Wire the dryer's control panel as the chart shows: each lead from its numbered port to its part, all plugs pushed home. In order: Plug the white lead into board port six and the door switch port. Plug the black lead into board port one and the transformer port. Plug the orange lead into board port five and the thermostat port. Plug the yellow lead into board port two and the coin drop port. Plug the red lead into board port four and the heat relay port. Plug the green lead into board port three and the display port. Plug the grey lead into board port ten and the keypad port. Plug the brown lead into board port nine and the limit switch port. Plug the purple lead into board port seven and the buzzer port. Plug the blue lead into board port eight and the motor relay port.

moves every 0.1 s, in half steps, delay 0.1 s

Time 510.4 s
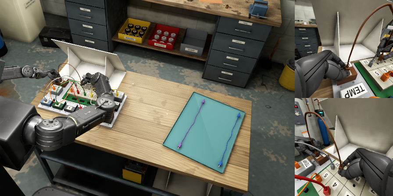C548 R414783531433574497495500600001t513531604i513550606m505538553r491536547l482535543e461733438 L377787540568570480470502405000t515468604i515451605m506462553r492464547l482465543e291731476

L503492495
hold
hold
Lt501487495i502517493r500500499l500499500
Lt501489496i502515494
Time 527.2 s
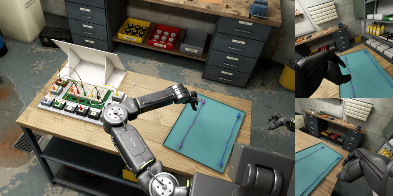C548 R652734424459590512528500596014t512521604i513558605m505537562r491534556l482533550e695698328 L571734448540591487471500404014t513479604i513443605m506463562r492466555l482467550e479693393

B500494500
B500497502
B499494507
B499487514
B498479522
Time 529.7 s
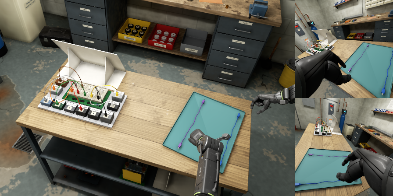C548 R642734447465591476443500582014t512521604i513558605m505537562r491534556l482533550e744698417 L571734399535591523556500417014t513479604i513443605m506463562r492466555l482467550e554693295

B498470532
B498477525
B499484517
B499492509
B501496504
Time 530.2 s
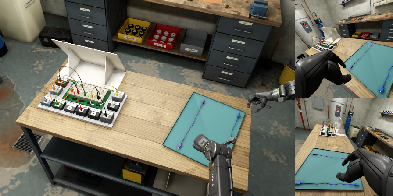C548 R639734449467591473435500576014t512521604i513558605m505537562r491534556l482533550e743698431 L573734394533591527564500423014t513479604i513443605m506463562r492466555l482467550e569693288

B504492506
B508483512
B512474518
B516465523
B520457528
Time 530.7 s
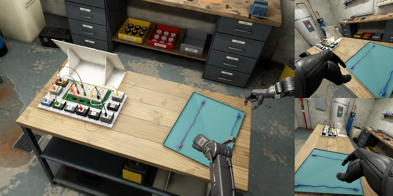C548 R636734453469591472432500573014t512521604i513558605m505537562r491534556l482533550e742698440 L573734396532590528567500426014t513479604i513443605m506463562r492466555l482467550e573693290

B524451533
B526447537
B528444540
B530441541
B530440542
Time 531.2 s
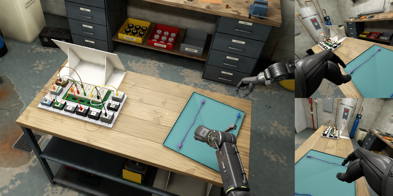C548 R629734474473591468423500564014t512521604i513558605m505537562r491534556l482533550e736698472 L575734408528591532577500436014t513479604i513443605m506463562r492466555l482467550e588693302

B530440542
B529442540
B527445538
B525450535
B522455531
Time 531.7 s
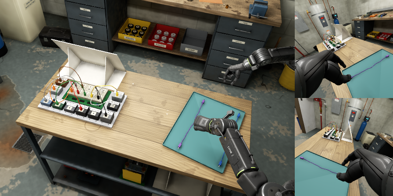C548 R618734495478590464414500551014t512521604i513558605m505537562r491534556l482533550e724698510 L574734422522591536585500448014t513479604i513443605m506463562r492466555l482467550e604693319

B518462526
B514470520
B510479514
B505488509
hold
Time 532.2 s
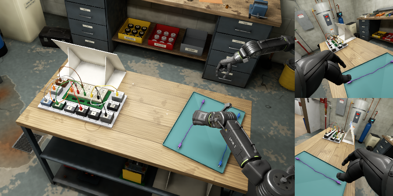C548 R611734505481590462410500544014t512521604i513558605m505537562r491534556l482533550e714698531 L573734429519591537589500455014t513479604i513443605m506463562r492466555l482467550e611693329

hold
hold
hold
hold
hold
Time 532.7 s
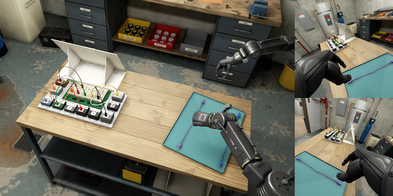C548 R611734504481591462410500544014t512521604i513558605m505537562r491534556l482533550e713698532 L573734428519591538589500455014t513479604i513443605m506463562r492466555l482467550e612693330

hold
hold
R501502497502500499500t500502500i499498500 L502504499498500501500t499499500i499501500
R500508500505500497500t500504499i500496499 L501510502495500503500t500497499i500503499
R496522502513500494500t501510498i501491498m500500499r500500498l500500498 L496522504487500506500t500490498i501510498m500500498r500500498l500499499
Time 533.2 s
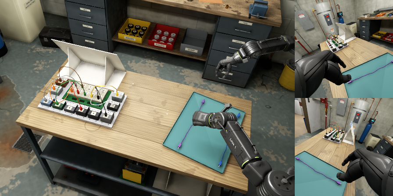C548 R611734505481591462410500544012t512522604i513557605m505537562r491534556l482533550e713698532 L573734428519591537589500455013t513478604i513443605m506463562r492466555l482467550e612693330

R493534504520500490500t501500500i500499500m500500501r501500500l500501500 L492532506480500510500t500499500i500502500m499500500r500501500l500500501
R488548504527500487500t500497501i500502501m500500501 L488548508474500515500t500494499i501507499m500500499r500500499l500500499
R487560504534502483500i499504501r500500501l500500501 L487560511467502519500t499505501i499495501m500500501r500500501l500500501
R485570505539502480500 L484570512463502520500t500504501
R484572508542502481500 L482576513460502522500
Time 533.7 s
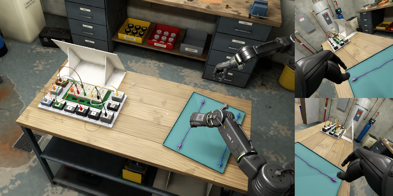C548 R609743506489597477410500544011t513523605i513556605m505537563r492534556l482533550e708698531 L570743429512597522589500455006t513474604i513448605m505463562r492466555l482467550e610693335

R484574508542500481500 L478574515460500522500e479504580
R484574508542500481500e433506473 L478574515458500523500
R483576506541500480500 L478574515458500523500
R483576506543502479500 L478574515458502523500
R484578504543502479500 L481576516460502522500
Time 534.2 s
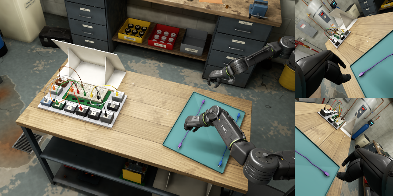C548 R605758509503600505410500544011t513522605i513556605m505537563r492534556l482533550e696700526 L565759432497600494589500454011t513478604i513444605m505463562r492466555l482467550e606695350

R484578504544502480500 L481578516460502522500
R485576505542500481500 L483578515461502524500
R487576504541500480500 L482578513461502524500
R487574504541500480500 L486578512460502522500
R487574504543500479500e430540435 L489578510460500522500e516548599
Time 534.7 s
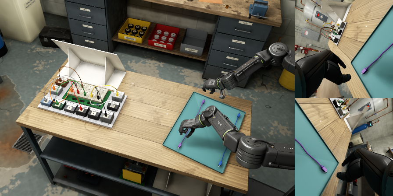C548 R602774511517593533411501545011t513522605i513556605m505537563r492534556l482533550e682705518 L560774434482593468588500453011t513478604i513444605m505463562r492466555l482467550e604701367

R489574501544500480500e434542430 L495576507458500523500
R495570498542500481500 L501572506461502524500
R498562496537500484500 L505564506463502520500
R500550496531500487500 L508552503470502517500
R502538495523500488500 L507536501478502513500
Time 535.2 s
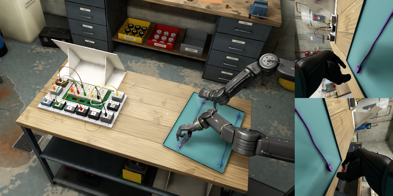C548 R601788512529577556411500546011t513522605i513556605m505537563r492534556l482533550e670713506 L559788435470578444588500452011t513478604i513444605m505463562r492466555l482467550e608710385

R504526494516500492500 L504524500485502510500
L504514500
R503506496
hold
hold
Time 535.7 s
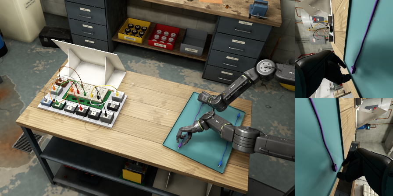C548 R601792512532571563411500546011t513522605i513556605m505537563r492534556l482533550e666718500 L559792435466571438588500452011t513478604i513444605m505463562r492466555l482467550e611716391

L501498497
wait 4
L501498497
hold
hold
R503500501
R503502501 L503502496500498500500
R504506503 L503504496
R504508503 L503508496
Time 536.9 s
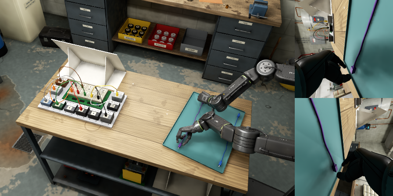C548 R601792512532571563411500546011t513522605i513556605m505537563r492534556l482533550e666719500 L559792434466571438588500452011t513478604i513444605m505463562r492466555l482467550e611716390

R504510503 L503510496
R504512503 L503512496499500498500
R504514503 L503512496
R503514501 L504512498
R503514501 L504512498
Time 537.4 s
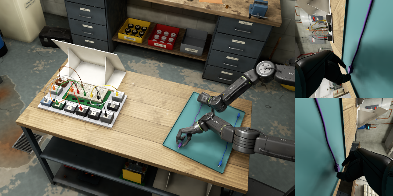C548 R601795513532571563411500546011t513522605i513556605m505537563r492534556l482533550e667720499 L559795434467571438588500452011t513478604i513444605m505463562r492466555l482467550e612718391

R502512499 L502510499
R504510498 L502508499
hold
L502502499
R502500499
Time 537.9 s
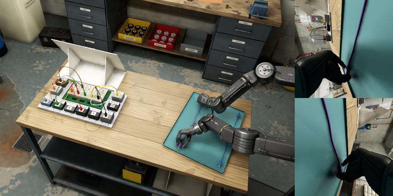C548 R601797513532571563411500546011t513522605i513556605m505537563r492534556l482533550e667722498 L559797434467571438588499452011t513478604i513444605m505463562r492466555l482467550e612719392

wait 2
Rt500502500i500499500 L502498499t500499500i500501500
Rt500506500i501495500 Lt500495500i501504500
hold
Rt500506500i500495500 Lt500496500i500504500
Rt500505500i500495500 Lt500496500i500504500
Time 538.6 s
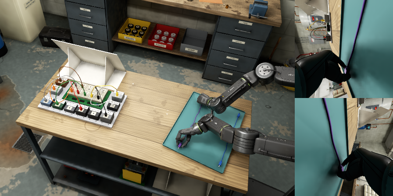C548 R601797513532571563411500546005t513527605i513552605m505537563r492534556l482533550e666722498 L559797434467571438588499452006t513474604i513447605m505463562r492466555l482467550e612720392

Rt500505500i500495500 Lt500496500i500504500
Rt501505498i501495498m500500499
Rt501510496i502490496m500500498r500500498l500500498 Lt500496499i501505499
Rt502515494i503485494m500500497 Lt501491496i502510496m500500498r500500498l501500498
Rr500500497l501500498 Lt501486494i502515494m500500497
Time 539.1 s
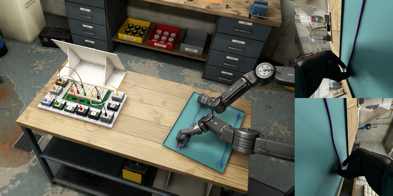C548 R601797513532571563411500546001t513529605i513550605m505537562r492534555l482533550e666722498 L559797434467571438588499452002t513471605i513450606m505463562r492466555l482467550e612720392

Rt501515494m500500497l501500498 Li502514494r500500497
Rt501515495i502485494r500500498 Lt501485495m500500497l500500498
Rm500500497r500500498l500500498 Lr500500498
Lm500500497r500500498l500500498
Rm500500497r500500498l500500498
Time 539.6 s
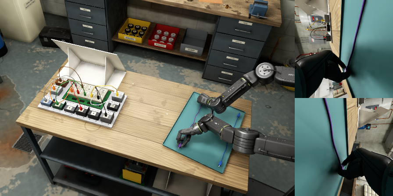C548 R601797513532571563411500546000t512530604i514550605m505537558r492534552l483533547e667722498 L559797434467571438588499452001t512471604i513451605m506463558r492466552l482467547e612720392

Lt502486495m500500497r500500498l501499498
Rt503514495m500500498r500500498l500501498
Lm500500498r500500498l500500498
Rm500501498r500501498 Lm500500498r500499498l500500498
hold
hold
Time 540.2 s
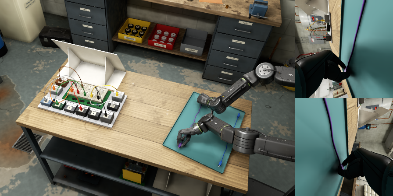C548 R601797513532571563411500546001t513530604i514550605m505538553r492534548l482534544e666722498 L559797434467571438588499452001t513470604i513451605m506463554r492466548l482466544e612720392

R501494497498500501500 L502494499502500499500
R501488497495500503500 L502486499505500497500r499499499l500499500
R500476496489500505500 L504474500513500494500
R502464495482500509500 L506462499520500490500e480462470
R502452495476500514500 L508452498527500487500
R501444493469500518500e528454548 L512446496534500483500
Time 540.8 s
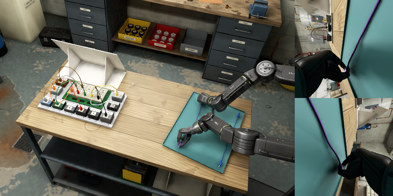C548 R601795513531574559411500546001t513530604i514550605m505538553r492534548l482534544e668720501 L559794435469575441588499452001t513470604i513451605m506463553r491464547l482465543e610716389

R499446489462500519500 L518446496537500480500
R499448485460500518500 L521450494540500478500
R497454481458498519500 L525454492539500476500
R499458480459498520500 L529458490539502476500
R498462479459498520500 L530462489539502476500
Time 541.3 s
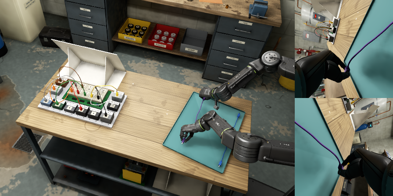C548 R600785510521590540411500545001t513530604i514550605m505538553r492534548l482534544e675712511 L562785435479590462588500452001t513470604i513451605m506463553r491464547l482465543e606707375

R498464479459498520500 L531464491542502477500e494482420
R498466479458498519500e536490531 L533464490542500477500
R496468479458498519500 L533466490539502476500
R496468479458498519500 L535466489539502476500
R496468479458496519500 L532470488539502476500
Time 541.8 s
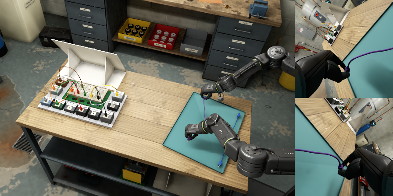C548 R599779505507599513410501544001t513530604i514549605m505538553r492534548l482534544e683710518 L569779434494599488587500451001t513470604i513451605m506463553r491464547l482465543e604703359

R498468479458496519500 L534470488541502475500
R500466478459496520500 L534466488541502475500
R498462474460494518500 L538462488539504476500
R496458470460492518500 L543456488539506476500
R493450468459490516500 L552448488539508476500
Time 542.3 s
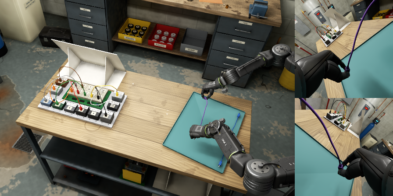C548 R598773500495599485409502541001t513530604i514549605m505538553r492534548l482534544e690710523 L576772433510598515586499449001t513470604i513451605m506463553r491464547l482465543e607704344

R488442463461488515500e515494508 L559440489537510475500e522488436
R488434457462482514500e506490504 L564434489533512477500e523482442
R485428452466478512500e497488499 L566428489528514480500
R485426447469476509500 L567426491523514484500
R485424443472474507500 L569426495520516486500
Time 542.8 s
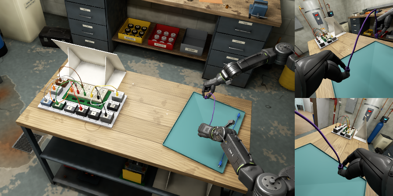C548 R595761491489591459405502531001t513530604i514549605m505538553r492534548l482534544e693709525 L587760431526589537582499443001t513470604i513451605m506463553r491464547l482465543e611702330

R485420438476472505500 L569424495518516487500
R485420438479470506500 L572424493517518485500
R485418438479470506500 L572422493516518488500
R485420443479472506500 L571426494516518488500
R486428449480474505500 L560434495514516488500
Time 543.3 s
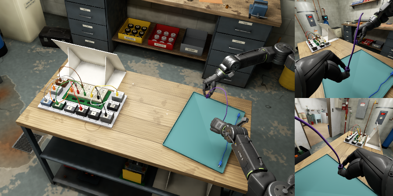C548 R591746479495582443401502513001t513530604i514549605m505538553r492534548l482534544e689708523 L601745430539581544576499435001t513470604i513451605m506463553r491464547l482465543e615699322

R488440459484478504500 L552444497513514489500
R492456470487484502500 L538458497509510491500
R496470478492490502500 L528472497506508495500t503486495m500499499r500499500
Rt503515494r500501499l500501499 L517484498
R501490493496498502500
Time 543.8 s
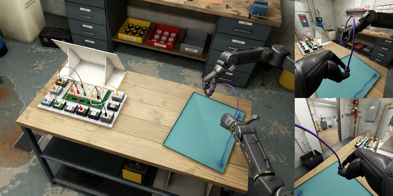C548 R589735471502576435400501498001t513530604i514549605m505538553r492534548l482534544e684708519 L610735429547575547570500429001t513470604i513451605m506462553r491464547l482465543e618697318

L507496501
hold
hold
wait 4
R504500503 L504500503
hold
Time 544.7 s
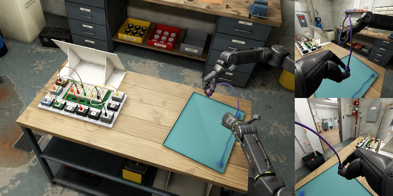C548 R589734470502575433400500497001t514530604i514550605m505538553r492535547l482535543e684709519 L611734429548574547569501428001t514471604i513451605m506462552r491464547l482465543e618697318

hold
hold
hold
B500501500
B496508497
L504498498 B489520492
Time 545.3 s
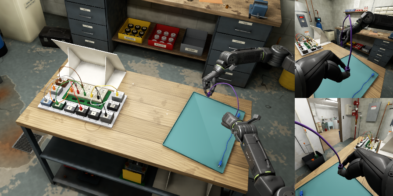C548 R589734470502575433400500497001t514530604i514550605m505538553r492535547l482535543e684709519 L611734430548574547569501428002t514471604i513451605m506462552r491464547l482465543e618697318

B483534488
B479543485
B476548483
B476548483
B480542485
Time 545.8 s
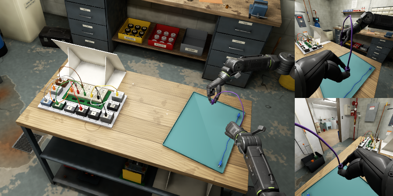C548 R592733455499575434400500502001t514530604i514550605m505538553r492535547l482535543e689709500 L613733413550574545566501425002t514471604i513451605m506462552r491464547l482465543e615697301

B485531488
Lt500486495 B491517493
B496507496
Rt503514495r499501500 B497509492
B494520483
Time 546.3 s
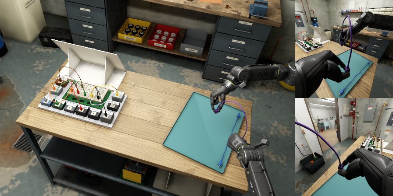C548 R594734444496575434400500506001t514530604i514550605m505538553r492535547l482535543e693709485 L613734402552574543563501422001t513470604i513451605m506462552r491464547l482465543e610697291

B490531474
B487541466
B484549460
B483555455
Rt501514495 B482558452
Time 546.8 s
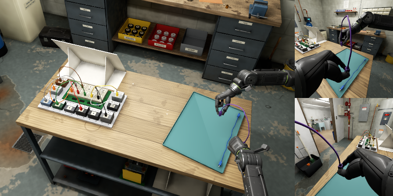C548 R599733439489575434401500516001t515530604i514549605m505538553r491536547l482535543e701709469 L613734394556574537554501416001t513470604i513451605m506462552r491464547l482465543e599697283

B482560450
B482559450
B483556453
B484552457
B486545463
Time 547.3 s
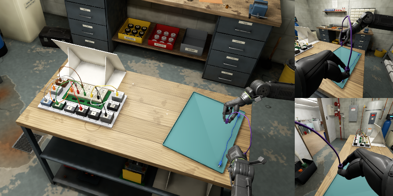C548 R604734428477575438406500534001t515530604i514549605m505538553r491536547l482535543e711709438 L611734382562574526538501407001t513470604i513451605m506462552r491464547l482465543e576697276

B488536470
B491527478
B495516486
B499507494
Rt500514495 Lt502486495 B501505495
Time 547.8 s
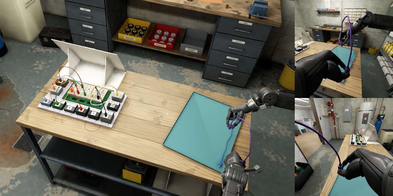C548 R606734421471575440410500544001t515530604i514549605m505538553r491536547l482535543e714709421 L608734374564574519528501404001t513470604i513451605m506462552r491464547l482465543e562697273

B502511488
B503519479
B504526471
B505533464
B507540457
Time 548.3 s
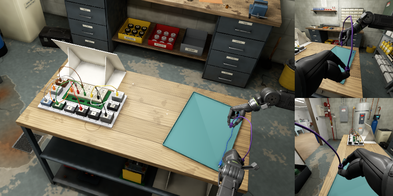C548 R608734423467574442413500549001t514530604i514549605m505538553r491536547l482535543e714709416 L606734377565574515522500402001t513470604i513451605m506462552r491464547l482465543e554697277

B508545450
B509550445
B511554440
B512558436
B512561433
